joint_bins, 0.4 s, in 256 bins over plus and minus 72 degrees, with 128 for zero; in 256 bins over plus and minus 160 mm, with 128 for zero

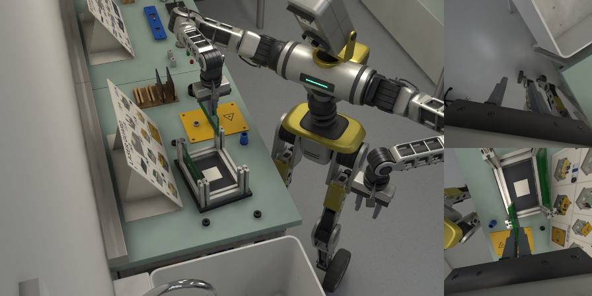R joints -46 105 66 133 -70 96 3, 294 -278 235, 0 0 -100, 81 -59 0, 4. L joints 125 70 -124 121 -80 84 46, 360 300 172, 0 0 -100, -2 -100 0, 44. Torso joints 474. Base. Camera 1444 483 1475, -59 -37 -72, -53 85 0

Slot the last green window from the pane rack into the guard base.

124 166 126 118 134 105 144 1 128 128 128 128 128 128 128 101 128 128 128 128
